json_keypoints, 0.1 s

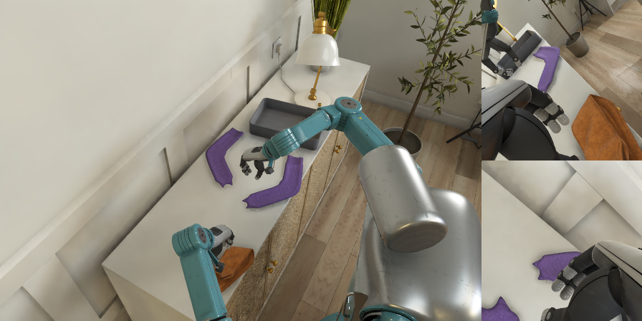R 546 -256 108, 0 0 -100, 96 -29 0, 23, tips 15 28 125, 21 66 125, 4 66 125. L 540 54 91, 0 0 -100, 18 98 0, 43, tips 15 -18 124, 21 -76 125, 4 -76 125. Base. Camera 296 571 1063, 23 -66 -72, -94 -33 0
{"right": {"points": [546.3, -256.2, 228.4, 525.8, -249.4, 108.5, 566.8, -262.0, 108.4], "thumb": [15.2, 27.9, 124.6], "index": [21.3, 66.1, 125.2], "middle": [4.5, 65.6, 125.4]}, "left": {"points": [539.9, 53.6, 210.8, 546.1, 84.7, 90.8, 534.4, 22.4, 90.8], "thumb": [15.1, -17.8, 124.4], "index": [21.3, -76.1, 125.1], "middle": [4.1, -76.3, 125.4]}, "base": [0.0, 0.0, 0.000]}

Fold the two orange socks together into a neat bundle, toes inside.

{"right": {"points": [546.4, -256.7, 228.2, 525.6, -249.7, 108.3, 567.3, -262.5, 108.2], "thumb": [15.3, 27.3, 124.9], "index": [21.5, 65.6, 125.8], "middle": [4.5, 65.8, 125.5]}, "left": {"points": [519.5, 24.4, 202.8, 529.3, 55.9, 83.2, 511.8, -4.8, 82.4], "thumb": [15.2, -17.5, 124.4], "index": [21.2, -76.2, 125.1], "middle": [4.1, -76.4, 125.4]}}
